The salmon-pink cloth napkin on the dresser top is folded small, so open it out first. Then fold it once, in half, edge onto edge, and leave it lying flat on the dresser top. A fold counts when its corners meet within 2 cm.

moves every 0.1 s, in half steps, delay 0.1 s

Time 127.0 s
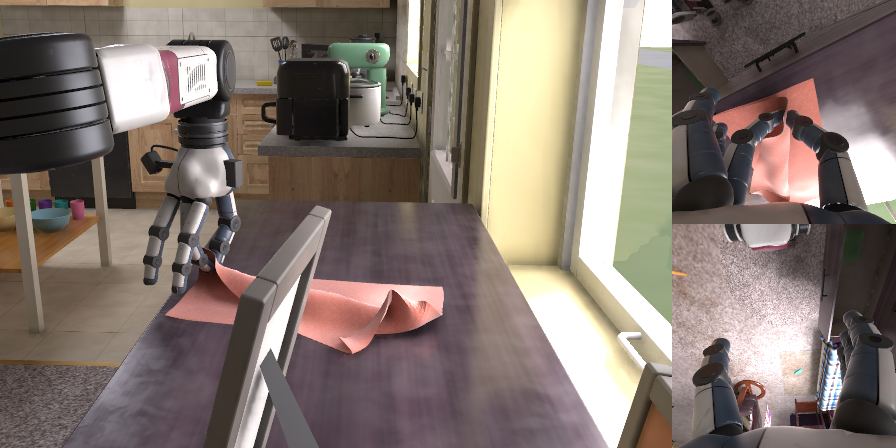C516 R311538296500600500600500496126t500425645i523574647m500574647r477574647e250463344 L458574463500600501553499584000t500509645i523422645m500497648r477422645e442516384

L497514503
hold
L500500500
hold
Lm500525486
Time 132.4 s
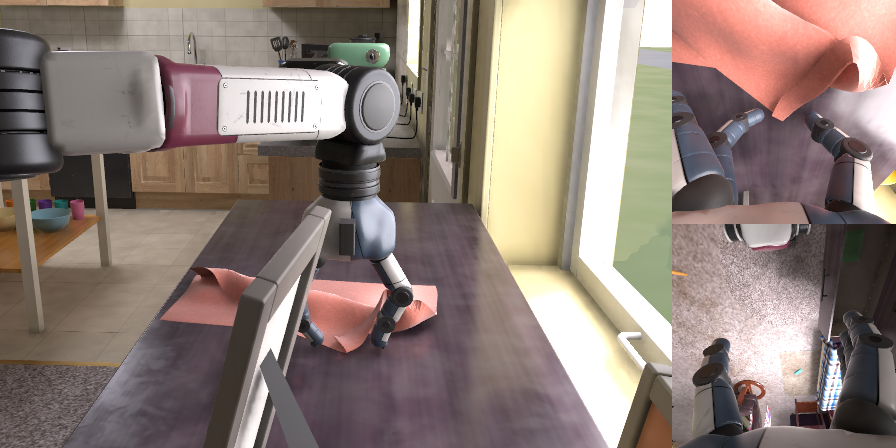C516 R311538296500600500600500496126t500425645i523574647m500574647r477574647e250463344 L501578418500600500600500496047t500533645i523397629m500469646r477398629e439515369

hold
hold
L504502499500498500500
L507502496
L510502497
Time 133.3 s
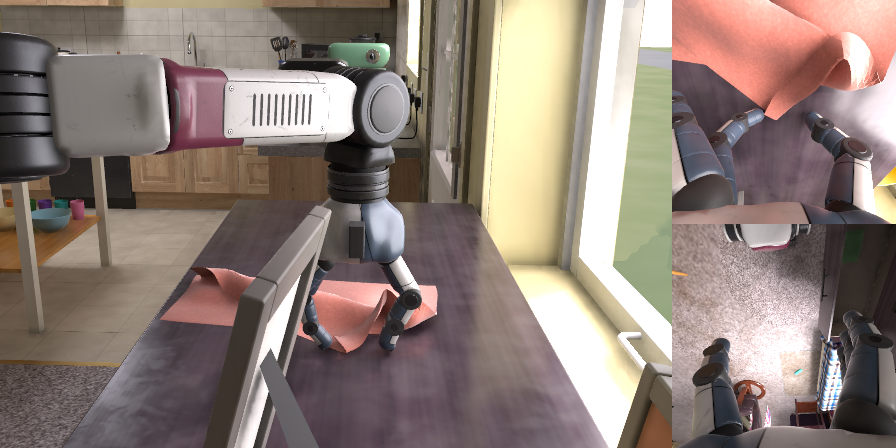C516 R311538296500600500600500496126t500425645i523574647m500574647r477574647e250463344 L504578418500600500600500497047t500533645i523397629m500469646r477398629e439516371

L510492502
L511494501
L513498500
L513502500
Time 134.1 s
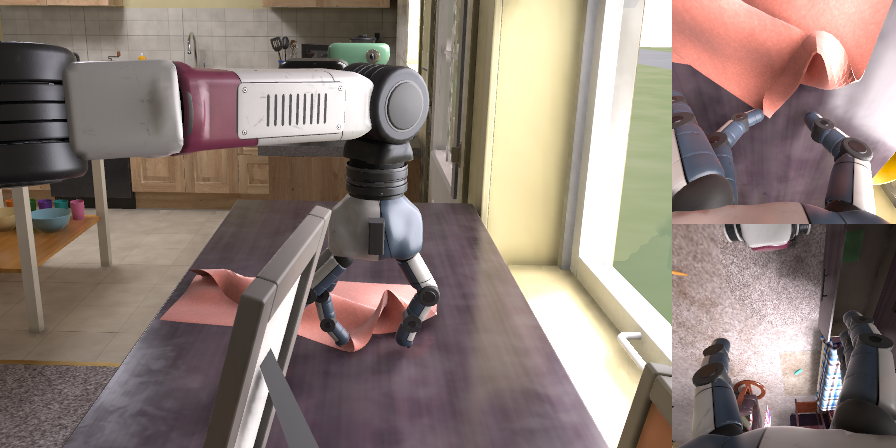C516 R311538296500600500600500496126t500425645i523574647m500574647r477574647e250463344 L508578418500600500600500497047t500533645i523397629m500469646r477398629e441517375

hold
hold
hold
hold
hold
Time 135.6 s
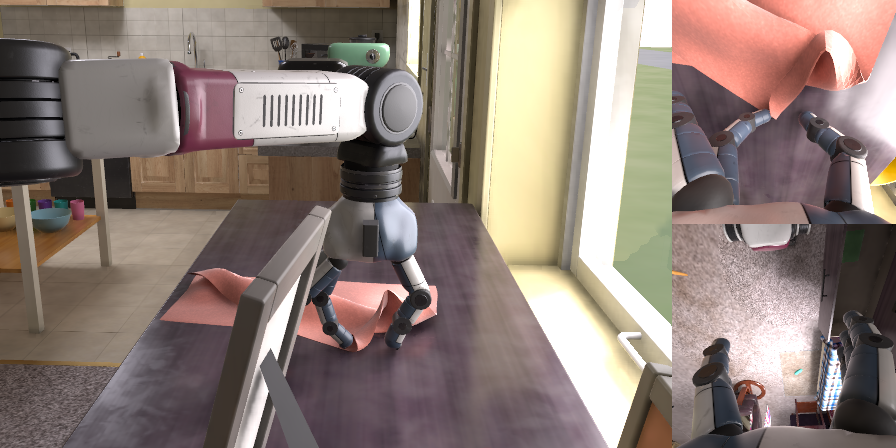C516 R311538296500600500600500496126t500425645i523574647m500574647r477574647e250463344 L507578418500600500600500497031t500526645i523397629m500478646r477398629e440517374

L494500500t500496500m500505500
L494500500t500496500m500505500
L494500500t500496500m500505500
L494500500t500496500m500505500
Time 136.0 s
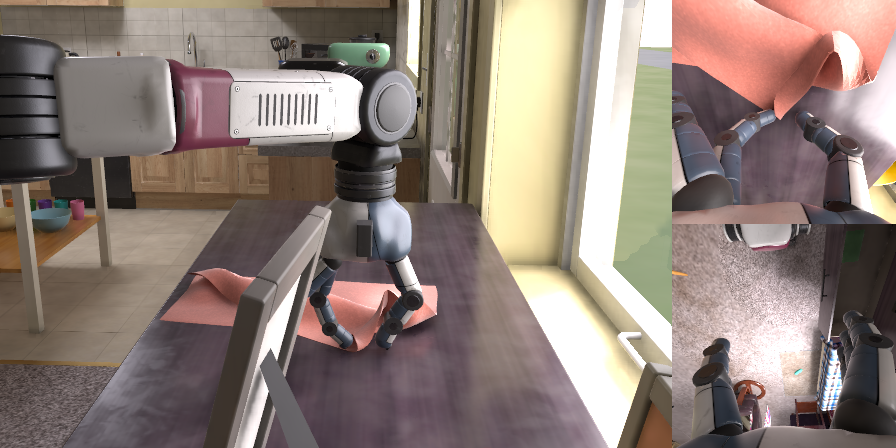C516 R311538296500600500600500496126t500425645i523574647m500574647r477574647e250463344 L505578418500600500600500497021t500522645i523397629m500483647r477398629e440516373

L494500500t500496500m500505500
L493500501t500496500m500505500
Lt500496500m500505500
L496500501t500496500m500505500
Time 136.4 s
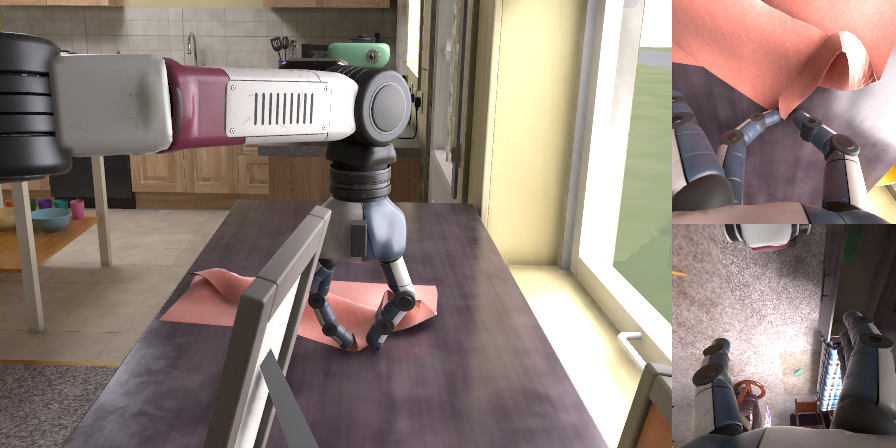C516 R311538296500600500600500496126t500425645i523574647m500574647r477574647e250463344 L504578418500600500600500496011t500518645i523397629m500489647r477398629e440516371

L496500501t500496500m500505500
Lt500496500m500505500
Lt500496500m500505500
Lt500496500m500506500
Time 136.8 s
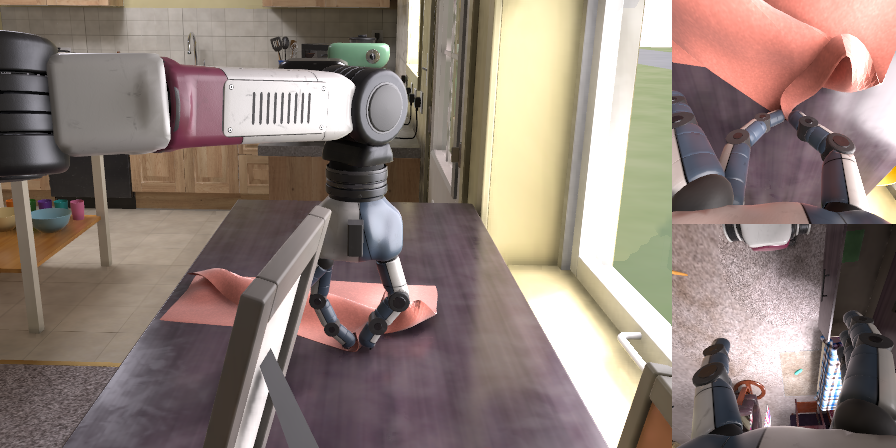C516 R311538296500600500600500496126t500425645i523574647m500574647r477574647e250463344 L503578418500600500600500497002t500514645i523397629m500494647r477398629e439516371

Lt500496500
Lt500495500
Lt500494500
Lt500495498m500509496
L500496500t500489495i500503502m500518491r500502502
L500492500t500484492i500506505m500526486r500506505
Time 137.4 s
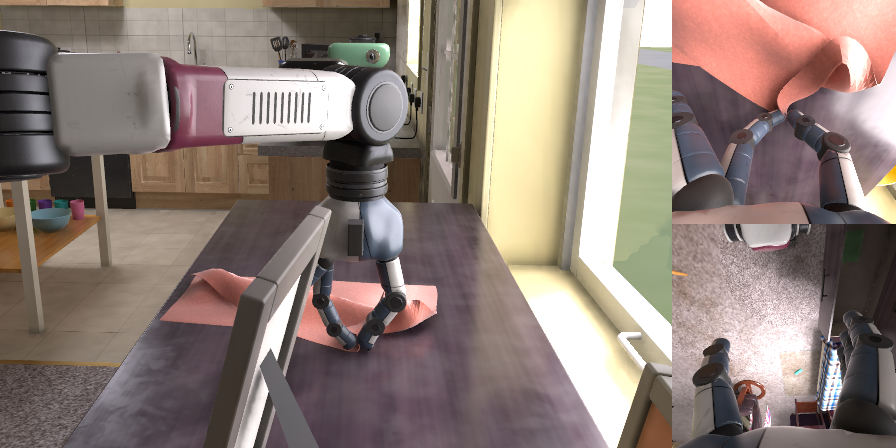C516 R311538296500600500600500496126t500425645i523574647m500574647r477574647e250463344 L503578418500600500600500497000t500512646i523397629m500495649r477398629e439516371

L501484502t500483491i500506505m500527484r500508506
L500478503i500506505r500507506
L501478504t500483492i500506505r500506505
L498484504i500507505r500507504
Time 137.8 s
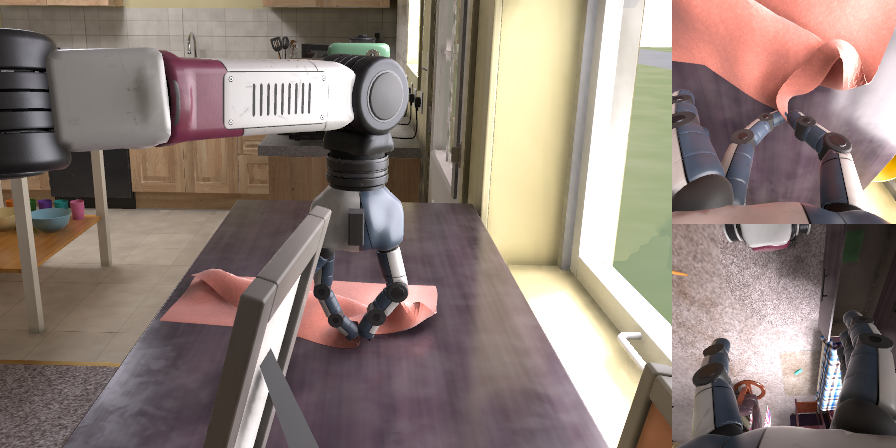C516 R311538296500600500600500496126t500425645i523574647m500574647r477574647e250463344 L504575419501600501600499496000t500512645i523404634m500497648r477405635e439515371

L500488503i500507505
L498498501r500503502
Li500505503
Li500503502r500497498
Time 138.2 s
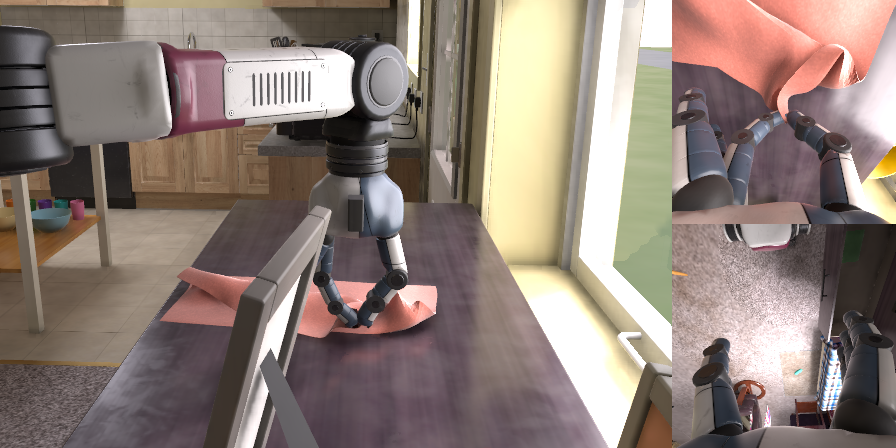C516 R311538296500600500600500496126t500425645i523574647m500574647r477574647e250463344 L503572419500600500600500497000t500512645i523411640m500497648r477414642e440515372

hold
Li500502501
Li500501500
hold
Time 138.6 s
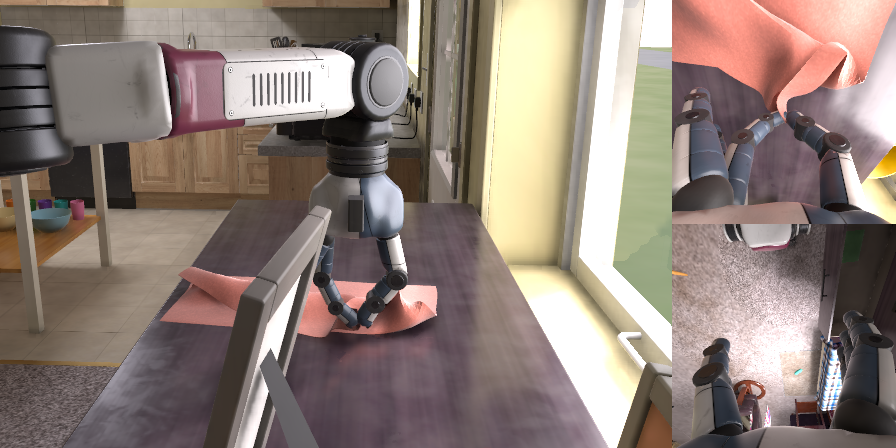C516 R311538296500600500600500496126t500425645i523574647m500574647r477574647e250463344 L503572419500600500600500497000t500511645i523414642m500497647r477414642e440515372

Li500502501
Li500504502
hold
hold
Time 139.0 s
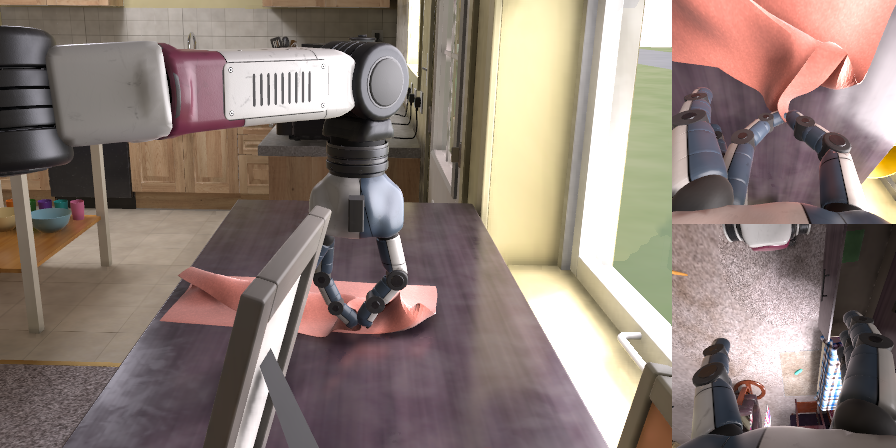C516 R311538296500600500600500496126t500425645i523574647m500574647r477574647e250463344 L503572419500600500600500497000t500511645i523417643m500497648r477414642e440515372

Li500502501
Li500502501
hold
hold
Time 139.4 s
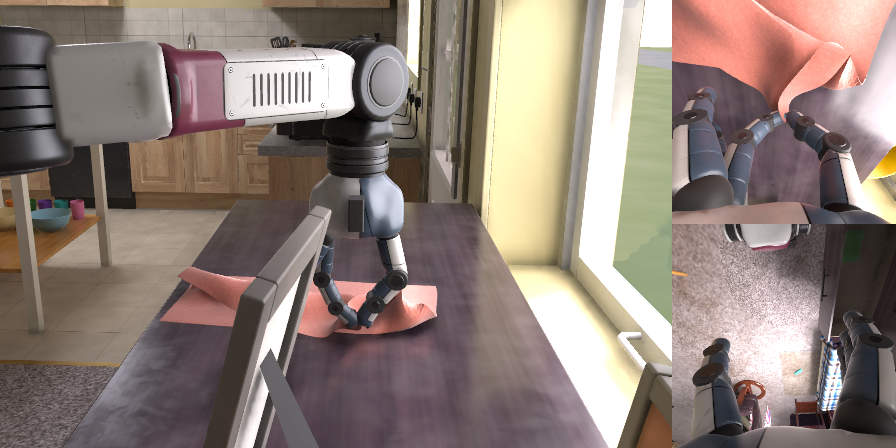C516 R311538296500600500600500496126t500425645i523574647m500574647r477574647e250463344 L503572419500600500600500497000t500511645i523419644m500497648r477414642e440515372

Li500501500
hold
Li500501500
Li500501500
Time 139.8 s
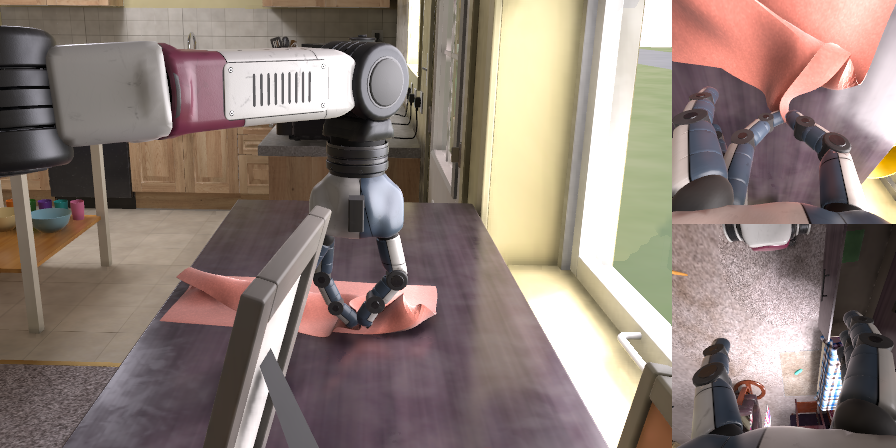C516 R311538296500600500600500496126t500425645i523574647m500574647r477574647e250463344 L503572419500600500600500497000t500511645i523421645m500497648r477414642e440515372

hold
hold
hold
hold
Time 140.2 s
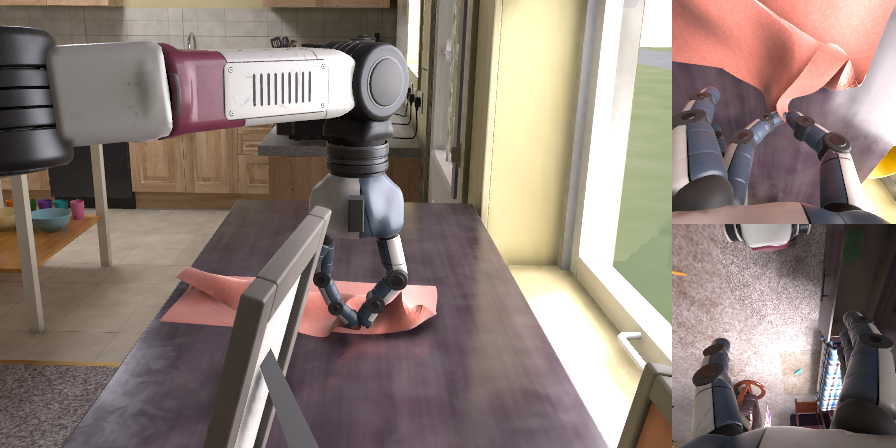C516 R311538296500600500600500496126t500425645i523574647m500574647r477574647e250463344 L503572419500600500600500497000t500511645i523422645m500497648r477414642e440515372

hold
hold
hold
hold
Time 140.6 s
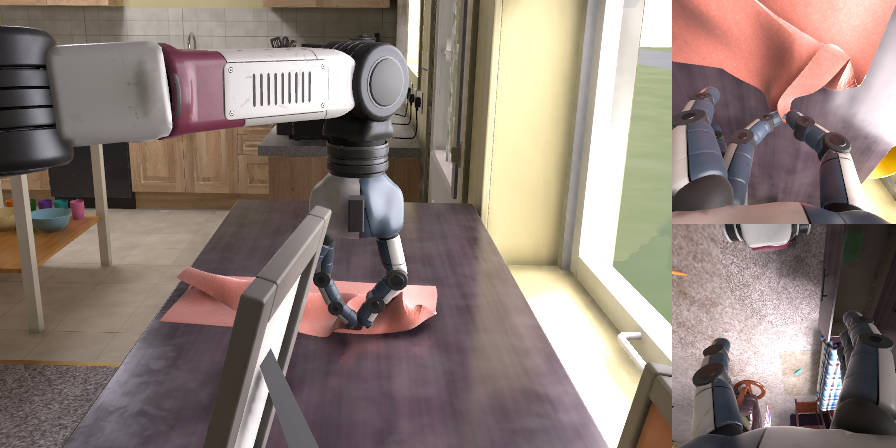C516 R311538296500600500600500496126t500425645i523574647m500574647r477574647e250463344 L503572419500600500600500497000t500511645i523422645m500497648r477414642e440515372

hold
L500500500
hold
hold
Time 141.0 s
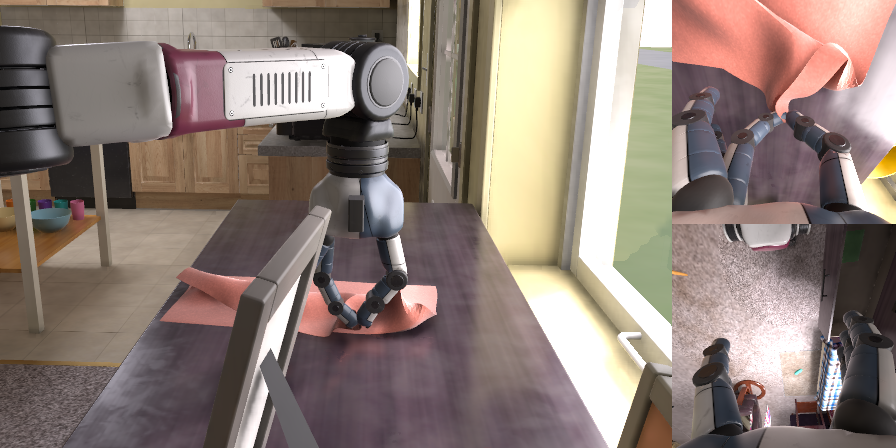C516 R311538296500600500600500496126t500425645i523574647m500574647r477574647e250463344 L503572419500600500600500497000t500510645i523422645m500497648r477414642e440515372

hold
hold
hold
hold
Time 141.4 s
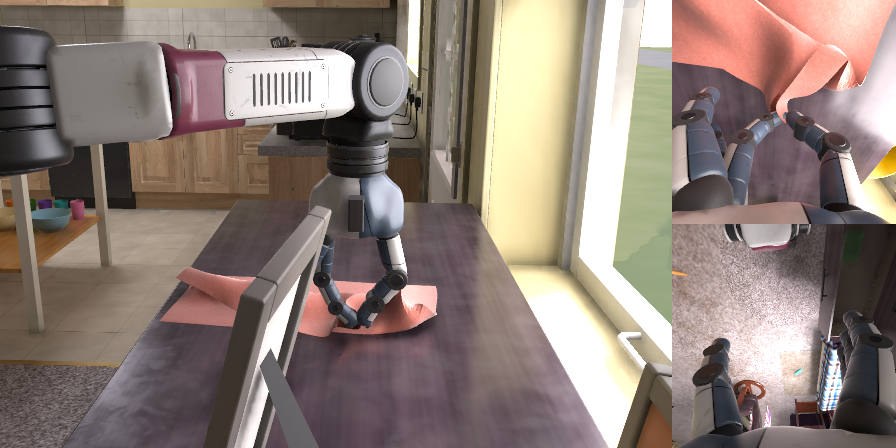C516 R311538296500600500600500496126t500425645i523574647m500574647r477574647e250463344 L503572419500600500600500497000t500510645i523422645m500497648r477414642e440515372

hold
hold
hold
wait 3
L502482506502512499500
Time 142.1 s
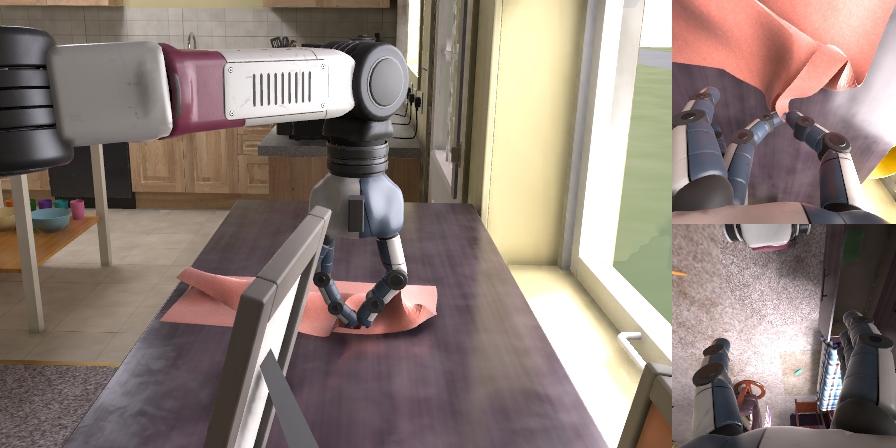C516 R311538296500600500600500496126t500425645i523574647m500574647r477574647e250463344 L503572419500600500600500497000t500510645i523422645m500497648r477414642e440515372

L506460510500524497500
L509444516502538496500
L511438522503548495500
L513446528505554493500
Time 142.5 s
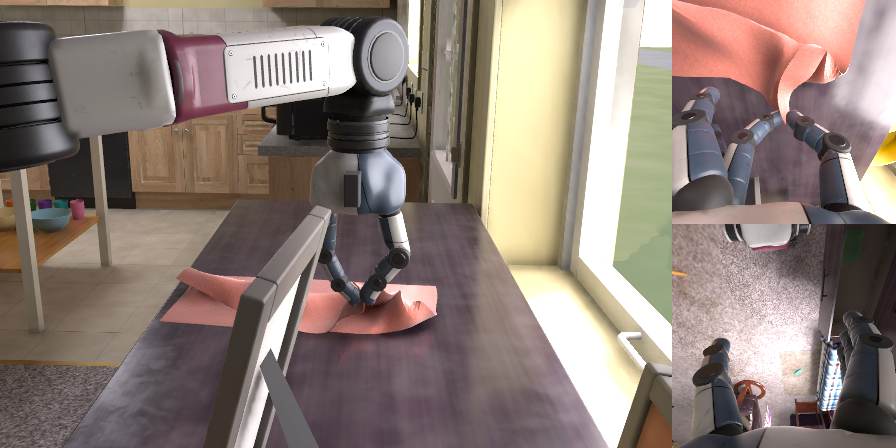C516 R311538296500600500600500496126t500425645i523574647m500574647r477574647e250463344 L505565421502600501598498481000t500510645i523422645m500497648r477414642e440514373

L516458531508558494500
L518466534509560492500
L518472534509560492500
L520480536509560492500e506514529
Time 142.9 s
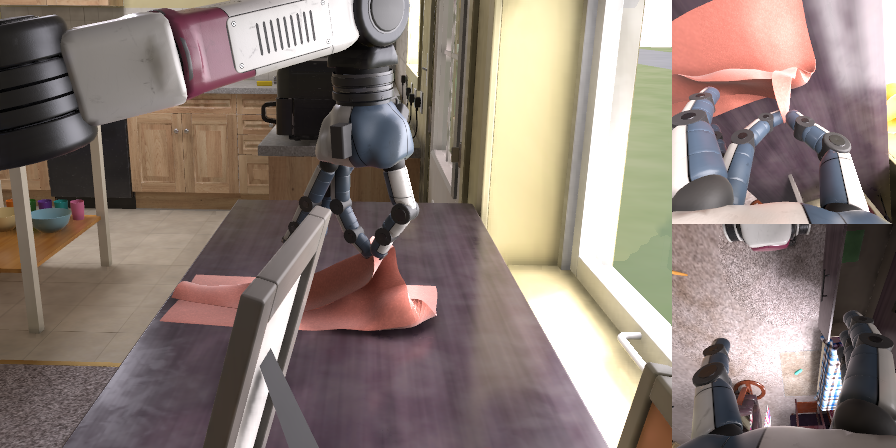C516 R311538296500600500600500496126t500425645i523574647m500574647r477574647e250463344 L508555428508600504582496443000t500510645i523422645m500497648r477414642e441513379

L518486537512560492500
L519492539512558492500
L519498539513558494500
L519506541515558493500e507526530
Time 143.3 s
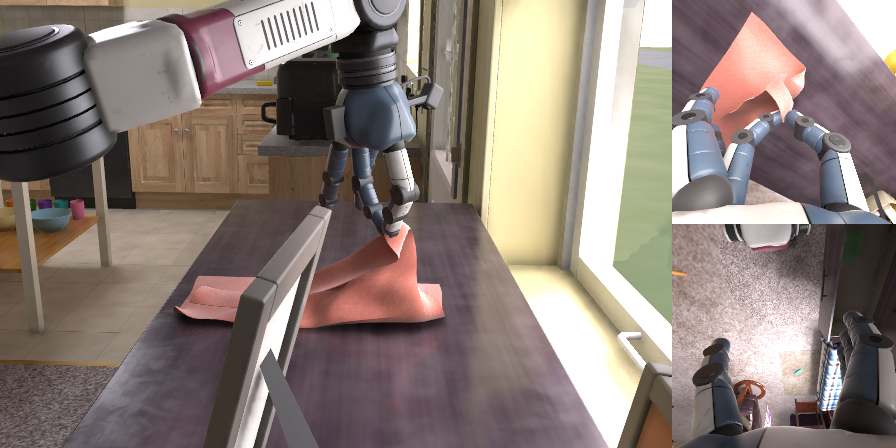C516 R311538296500600500600500496126t500425645i523574647m500574647r477574647e250463344 L512552435515599507550499413000t500510645i523422645m500497648r477414642e442516385

L521510540515558493500e505532527
L521514540518558493500e505526527
L519518541519558495500e503518526
L519524541517558496500
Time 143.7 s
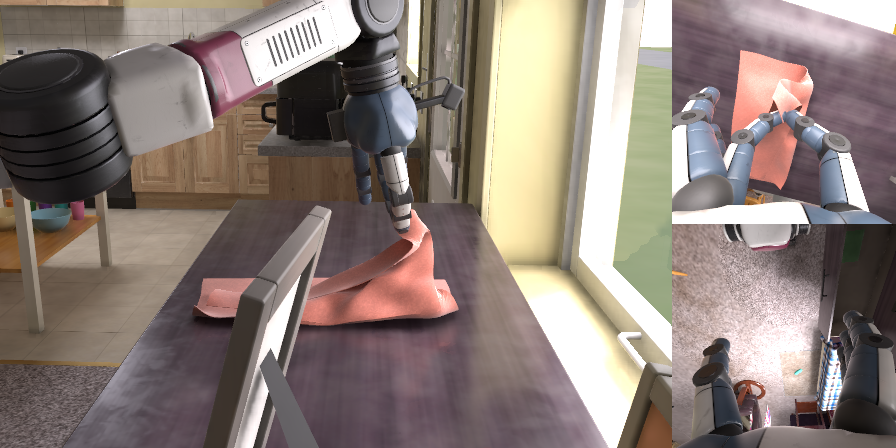C516 R311538296500600500600500496126t500425645i523574647m500574647r477574647e250463344 L517554444523597510509509401000t500510645i523422645m500497648r477414642e443522391

L519528541517558496500
L519536539519558497500
L518544534520556499500
L515542530518548500500e500504516
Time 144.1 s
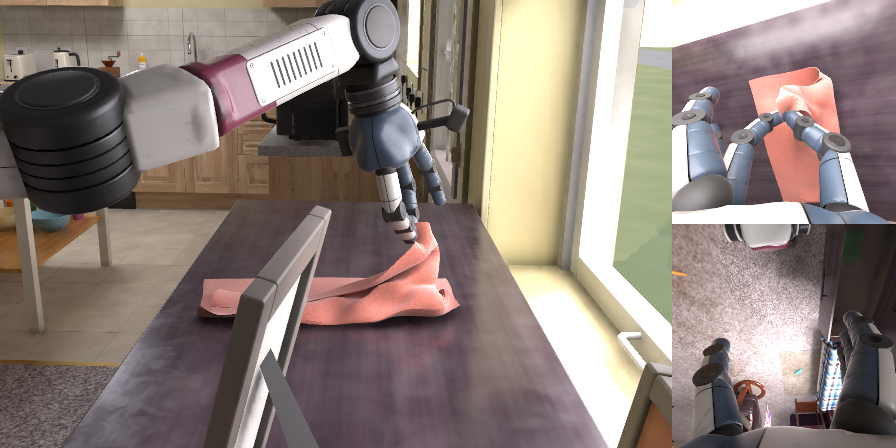C516 R311538296500600500600500496126t500425645i523574647m500574647r477574647e250464344 L521560452529595512468521408000t500510645i523422645m500497648r477414642e444525397

L511536525514540501500e499504514
L510528518511532501500e499504511
L506522513507522499500e499506508
L505512506504512499500e500502503
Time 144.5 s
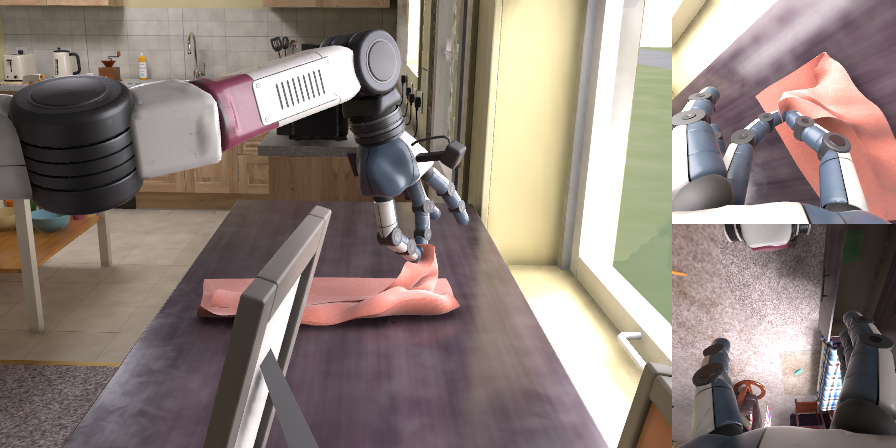C516 R311538296500600500600500496126t500425645i523574647m500574647r477574647e250463344 L523568458533594512442530425000t500510645i523422645m500497648r477414642e444527401

hold
hold
hold
hold
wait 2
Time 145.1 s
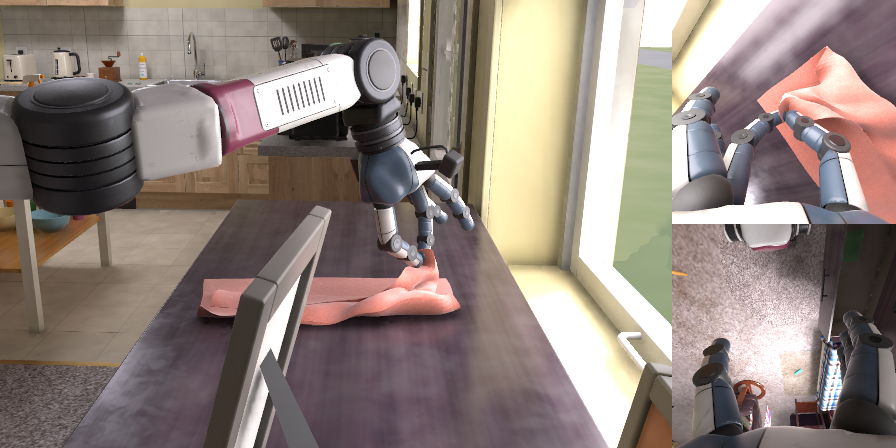C516 R311538296500600500600500496126t500425645i523574647m500574647r477574647e250463344 L524569459534593513438532428000t500510645i523422645m500497648r477413642e443527402

hold
hold
hold
hold
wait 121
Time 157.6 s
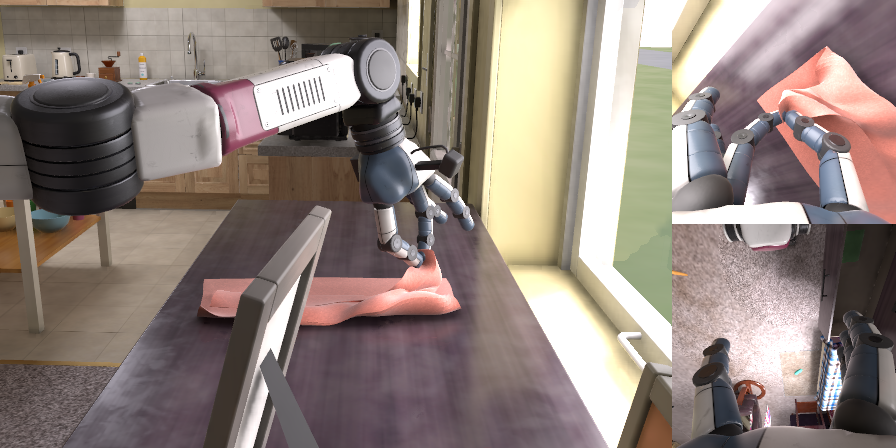C516 R311538296500600500600500496126t500425645i523574647m500574647r477574647e250463344 L524569459534593513438532428000t500510645i523422645m500497648r477413642e443527402

hold
hold
hold
hold
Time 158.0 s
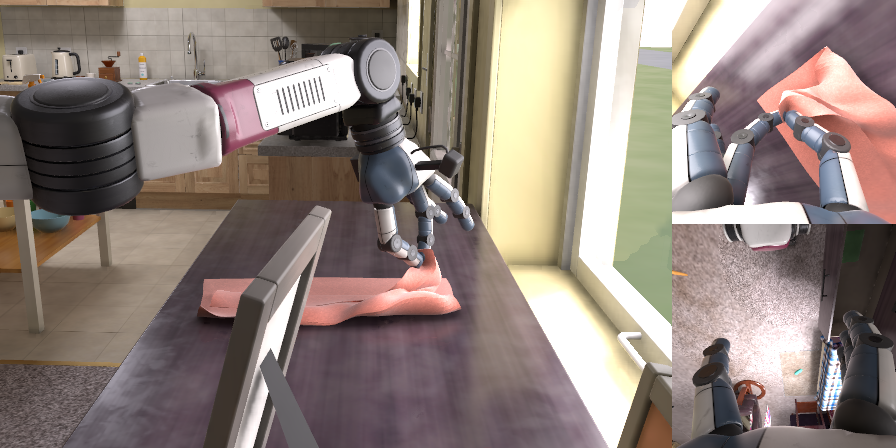C516 R311538296500600500600500496126t500425645i523574647m500574647r477574647e250463344 L524569459534593513438532428000t500510645i523422645m500497648r477413642e443527402

hold
hold
hold
hold
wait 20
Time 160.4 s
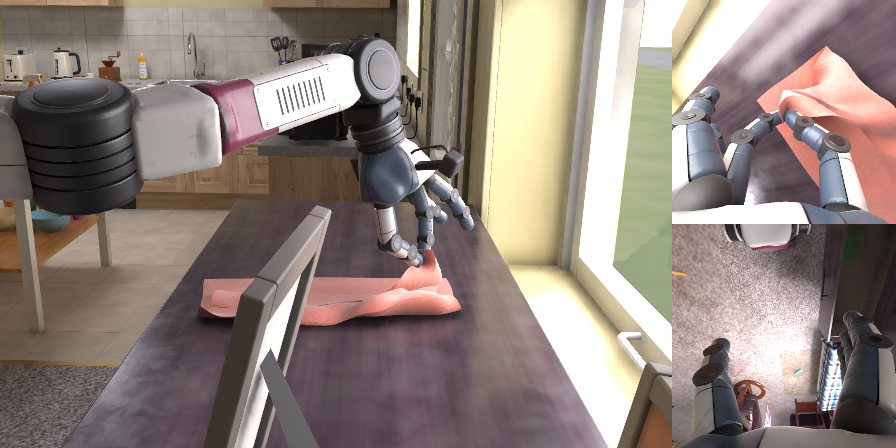C516 R311538296500600500600500496126t500425645i523574647m500574647r477574647e250463344 L524569459534593513438532428000t500510645i523422645m500497648r477413642e443527402

hold
hold
hold
hold
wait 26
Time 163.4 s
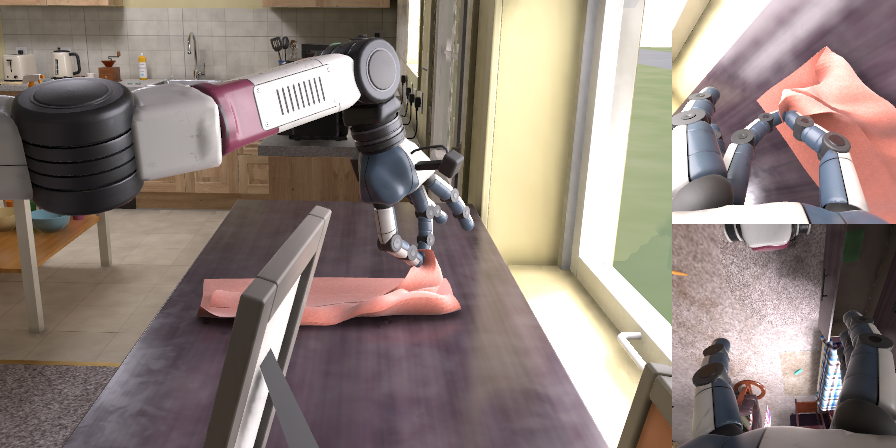C516 R311538296500600500600500496126t500425645i523574647m500574647r477574647e250463344 L524569459534593513438532428000t500510645i523422645m500497648r477413642e443527402

hold
hold
hold
hold
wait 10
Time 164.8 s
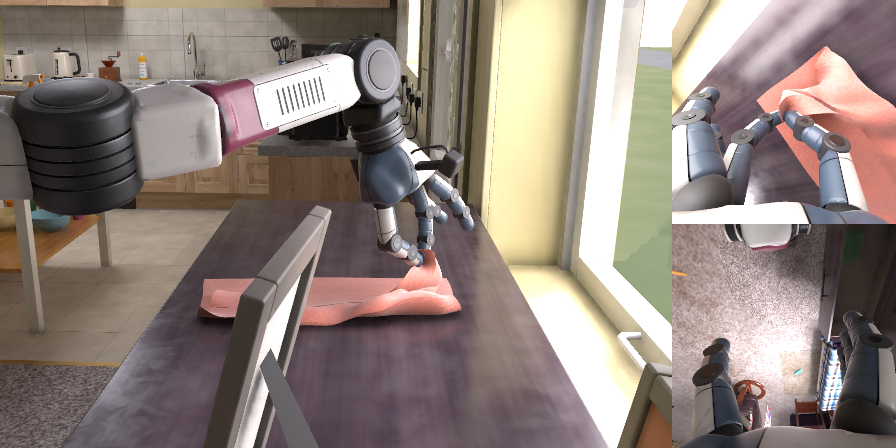C516 R311538296500600500600500496126t500425645i523574647m500574647r477574647e250463344 L524569459534593513438532428000t500510645i523422645m500497648r477413642e443527402

hold
hold
hold
hold
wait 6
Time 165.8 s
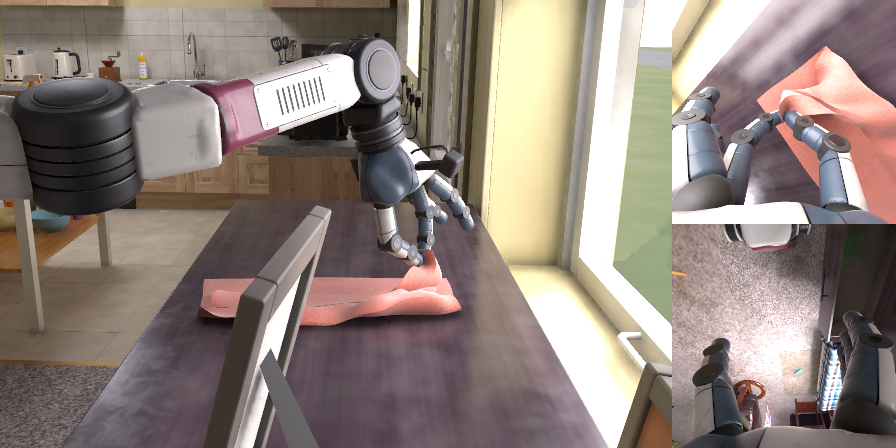C516 R311538296500600500600500496126t500425645i523574647m500574647r477574647e250463344 L524569459534593513438532428000t500510645i523422645m500496648r477413642e443527402

hold
hold
hold
hold
hold
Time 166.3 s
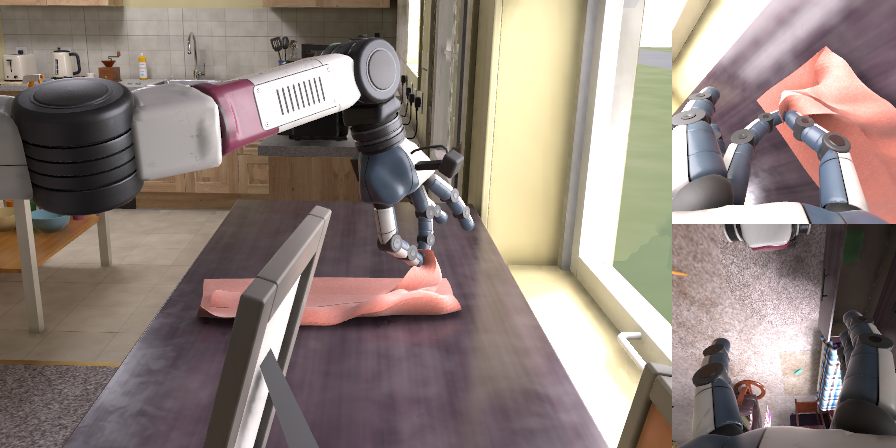C516 R311538296500600500600500496126t500425645i523574647m500574647r477574647e250463344 L524569459534593513438532428000t500510645i523422645m500496648r477413642e443527402

hold
hold
hold
hold
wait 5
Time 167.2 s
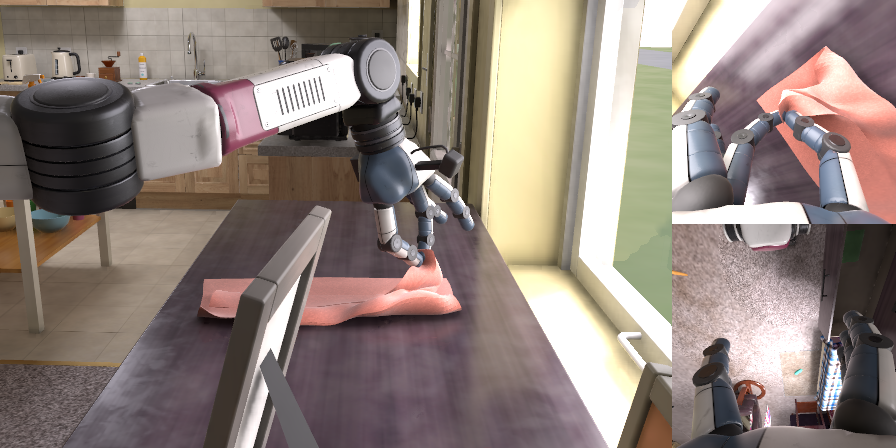C516 R311538296500600500600500496126t500425645i523574647m500574647r477574647e250463344 L524569459534593513438532428000t500510645i523422645m500497648r477413642e443527402

hold
hold
hold
hold
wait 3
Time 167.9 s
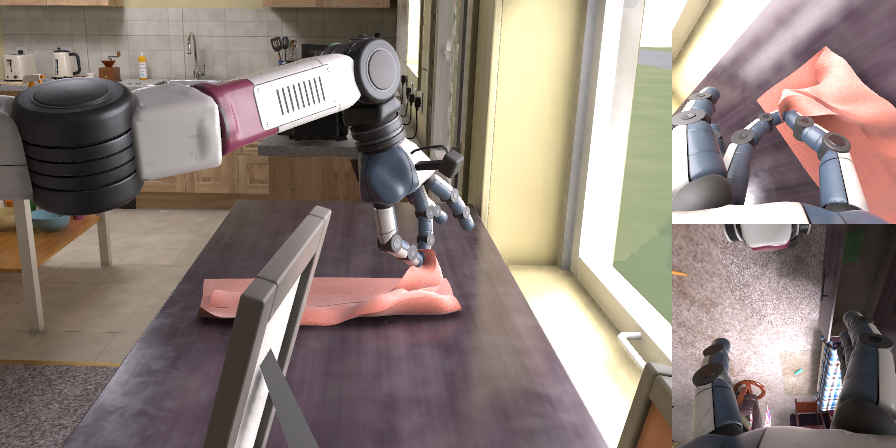C516 R311538296500600500600500496126t500425645i523574647m500574647r477574647e250463344 L524569459534593513438532428000t500510645i523422645m500497648r477413642e443527402

hold
hold
hold
hold
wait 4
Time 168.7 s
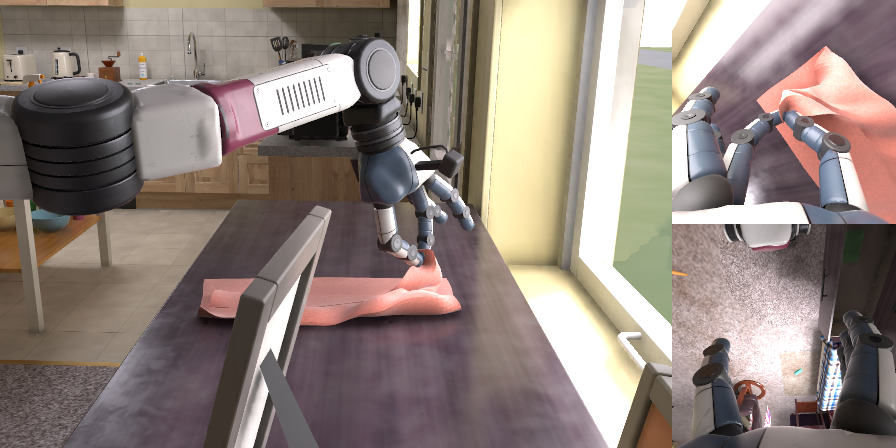C516 R311538296500600500600500496126t500425645i523574647m500574647r477574647e250463344 L524569459534593513438532428000t500510645i523422645m500497648r477413642e443527402

hold
hold
hold
hold
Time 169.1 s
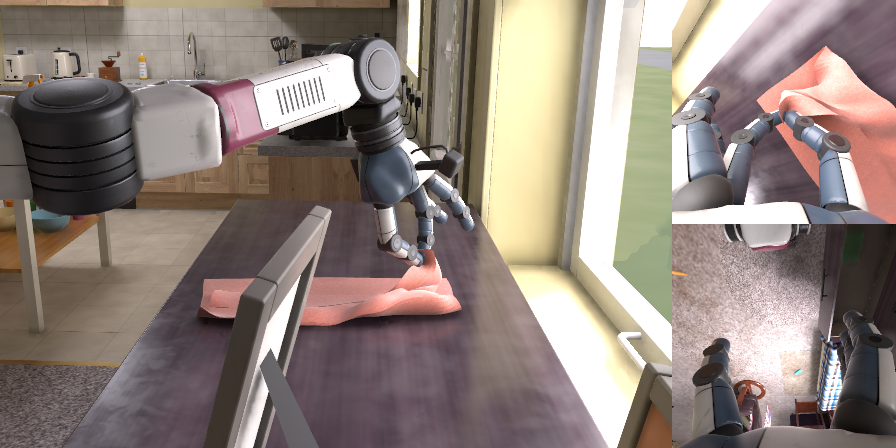C516 R311538296500600500600500496126t500425645i523574647m500574647r477574647e250463344 L524569459534593513438532428000t500510645i523422645m500497648r477413642e443527402

hold
hold
hold
hold
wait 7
